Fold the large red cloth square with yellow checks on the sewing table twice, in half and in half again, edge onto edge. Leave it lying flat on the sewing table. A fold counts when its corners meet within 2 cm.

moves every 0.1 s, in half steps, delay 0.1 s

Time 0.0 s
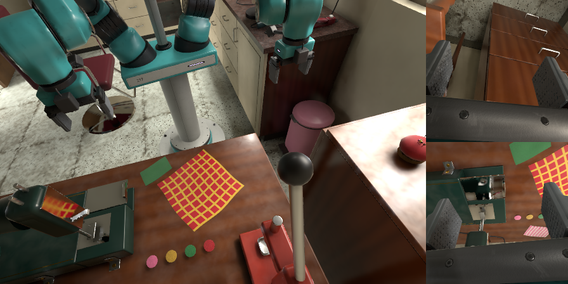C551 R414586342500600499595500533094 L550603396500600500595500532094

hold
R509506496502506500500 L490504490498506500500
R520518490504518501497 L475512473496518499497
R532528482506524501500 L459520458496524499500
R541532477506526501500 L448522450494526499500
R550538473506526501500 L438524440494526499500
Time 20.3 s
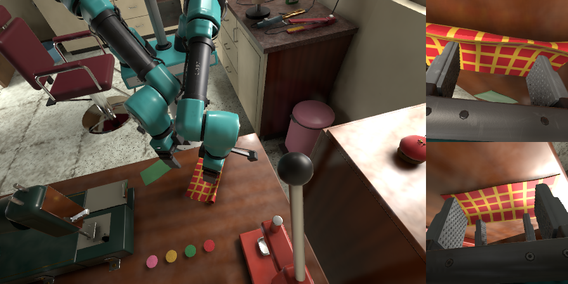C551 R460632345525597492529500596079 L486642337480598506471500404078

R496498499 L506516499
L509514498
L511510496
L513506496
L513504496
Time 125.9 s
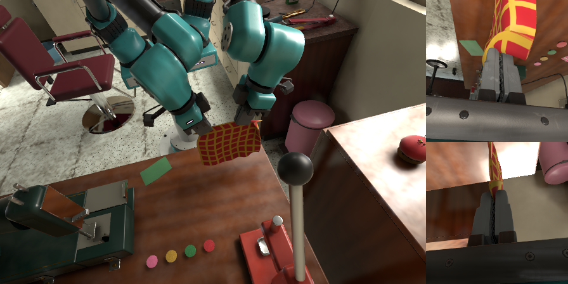C551 R485602342533594509474500597002 L509602348464593490526500403002

hold
hold
hold
hold
hold
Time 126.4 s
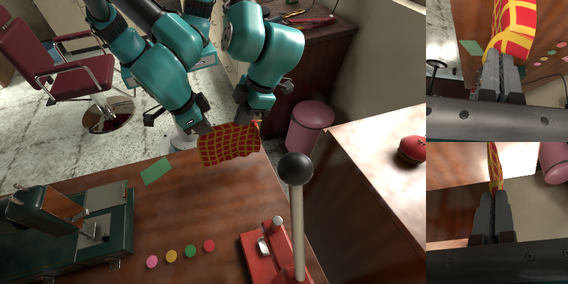C551 R485602342533594509474500597002 L509602348464593490526500403002

hold
hold
hold
hold
hold
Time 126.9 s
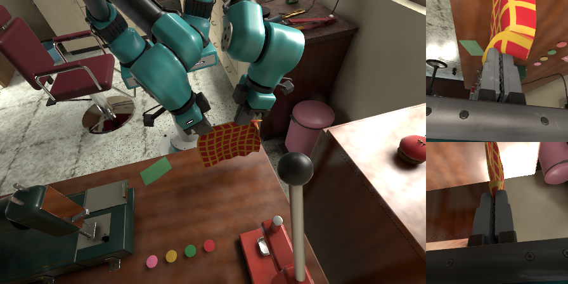C551 R485602342533594509474500597002 L509602348464593490526500403002

hold
hold
hold
hold
R504502468492502499500 L506504469493502497500
R510506435485502495500 L511506433485502495500
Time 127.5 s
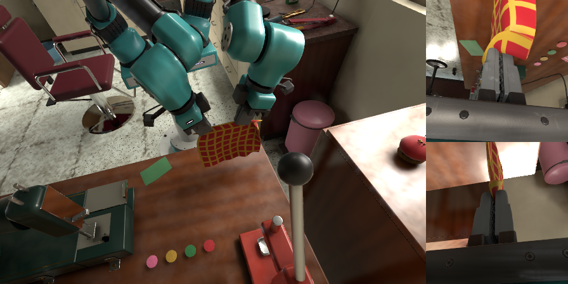C551 R485602339534594506475503597002 L509602345464593488525497403002

R513510411483502495500 L513512409483502495500
R514510401481502494500 L515510399481502494500
R513514399478504496500 L515516397479502494500
R512514413478504496500 L513516411479502494500
R508518445483502495500 L508520445482502497500
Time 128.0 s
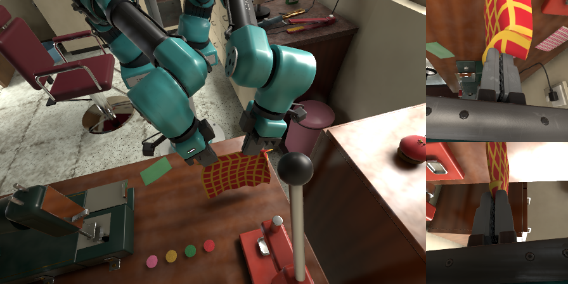C551 R489605315537592489478520595002 L513605321468591473523480405002

R502524476489502496500 L502524476488502498500
R498532498 L500532498
R496542509 L498542512
R493546527 L495546528498500500500
R490546543 L492546543
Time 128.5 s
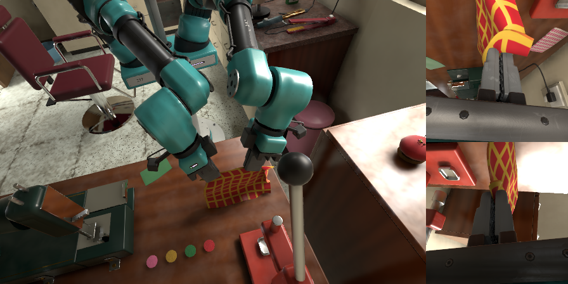C551 R488614315539591484479525594002 L512614320469590469521474406002

R485552556 L490552555502500500500
R484556562502500500500 L487558561504500499500
R483562568506500501500 L485564568506500499500
R483564570507500503500 L484564572508500501500
R481564570509500504500 L485564570510500502500
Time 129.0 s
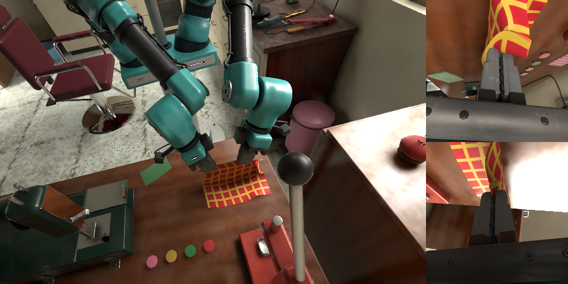C551 R484630332538592487479522595002 L509630337468590472522478405002

R481558568512500502500 L485560568512500502500
R482550562516500503500 L486552563516500503500
R485542560517500505500 L487542559518500503500
R486532554517500505500 L488534555518500503500
R490522545516500503500 L492524545516500503500
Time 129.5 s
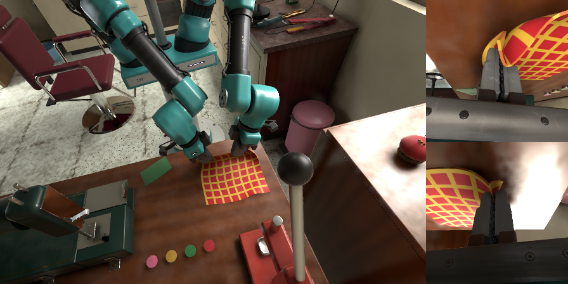C551 R480643349535594500478509597002 L505643354465592484523491403002

R491516535514500503500 L493516535514500503500
R493512527511500504500 L495512526512500502500
R495510515507500503500 L497510516508500501500
R496510509 L499510508
L499510504
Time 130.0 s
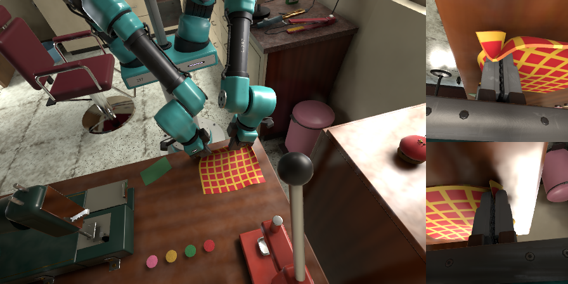C551 R479646355534594507478501598002 L503646360464593491523499403002

R498508502 L500510502
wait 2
R498508502502500500511 L500512502502500500511
R498510502502500500527 L500512502502500500528
hold
R500506500500498502534 L500510500500500500534
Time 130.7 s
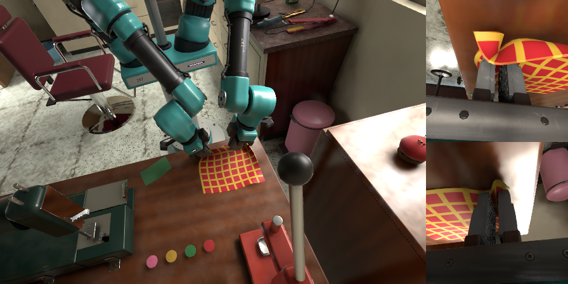C551 R479646355534594507479500598017 L503646361464593491523500403018

L498510500
R500508500502500500521 L498512502500500500521
R500506500
R500504498502500500506 L498508500500500500506
R503492496 L498496498
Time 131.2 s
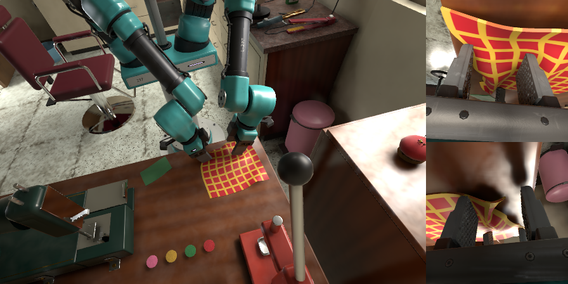C551 R478646356533594507478500598054 L504646361464593491523500403054

R505478495500500500504 L499482494500500502505
R506468489 L504468489500500500500
R507466483500500500507 L509464483500500500506
R512474470 L520474471500500498500
R516480456500500502506 L530482459500500498507
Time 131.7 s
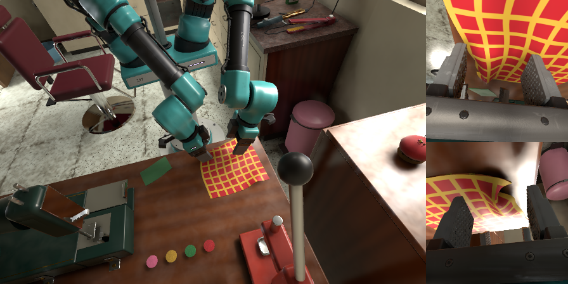C551 R480640353533594507478500598065 L505640359464593492523500403065

R518488446499500504500 L538488450500500498500
R518490446499500504507 L538490450500500498506
R517494450 L535492456501500496500
R514494460500500502500 L527494464
R508498479 L514498480
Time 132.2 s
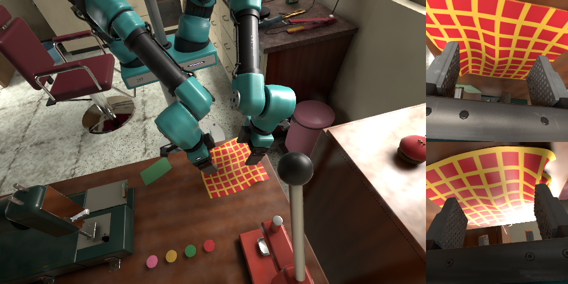C551 R484637339531595507478500598078 L514637346467594492522500403078

hold
hold
hold
R495500513501508496485 L497510507500496500500
R493500527502516490471 L491522515500490500500
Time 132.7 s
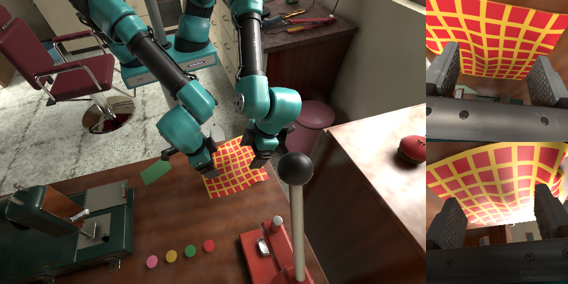C551 R485637338530595507479500598078 L515637345467594492523500403078

R487500536500520488500 L488528520500486500500
R486502542500520490460 L488530522500488500500
R485502546502520490460 L491528517500490500500
R486506544502520488460 L496524509500492500500
R489510537500516490463 L499520504
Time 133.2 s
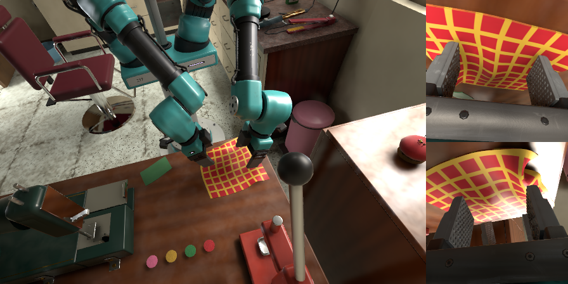C551 R482637349541591501497500600053 L513644349468594489533500406078

R494516529499514494460 L500516500
R499524526501512494500 L500510498
R500530520501508494500 L500510500
R500530512500506498500
R499526506
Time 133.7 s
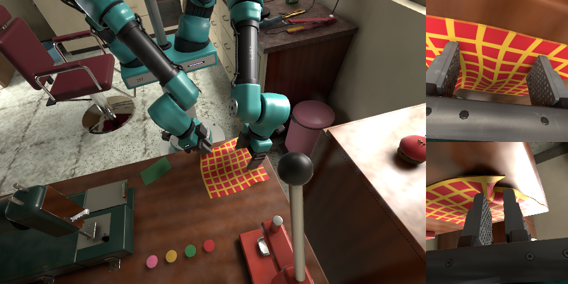C551 R481643356546588496508500600008 L513646350468594488534500406078

R500518502 L498512500
R496512501500500498500
R486508501500500498497
R477508502
R473508503502500500505
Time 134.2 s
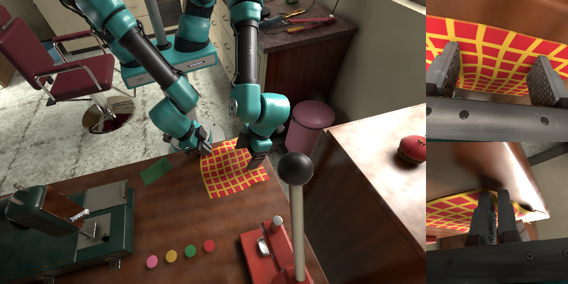C551 R479646356547588495509500600000 L513646350468594488534500406078

R471508505
R471508505
R473504503500500502505
R480492500
R491478496502498502511
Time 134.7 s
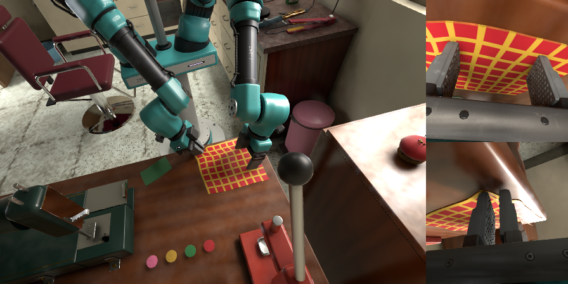C551 R472646357547588495509500600010 L513646349468594488534500406078

R501472494502494502500
R506478489501488504516
R513482476500482508500
R520486467500480510519
R530488459498478510500
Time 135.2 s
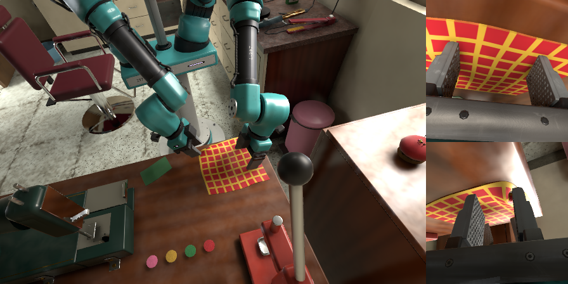C551 R473640353543590501499500600040 L513646349468594488534500406078

R535492454498478510520
R534492451498478510500
R531494455498478510520
R525496462498478510500
R519498473499482508500
